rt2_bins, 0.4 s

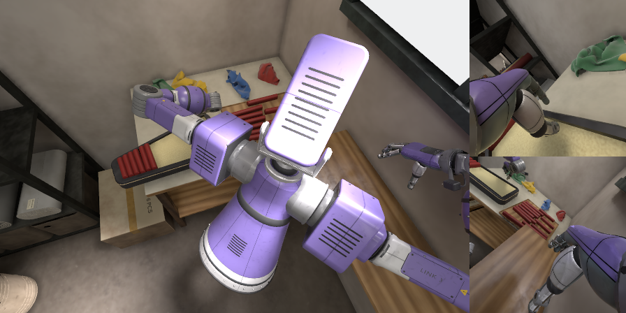R 331 -270 372, 0 0 -100, 47 88 0, 96, tips 15 -12 123, 21 106 124, 4 106 125, -13 107 122. L 219 570 119, -14 26 -95, 42 -86 -30, 24, tips 15 -20 124, 15 -74 125, 6 -44 74, -10 -40 66. Base. Camera -229 -63 1006, 41 30 -86, 60 -80 0

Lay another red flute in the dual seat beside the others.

0 128 128 128 128 128 128 0 128 128 128 128 128 128 128 128 128 128 128 128 196 105 131 117 123 84 191 128 128 128 128 128 128 128 128 128 128 128 128 128 128 128
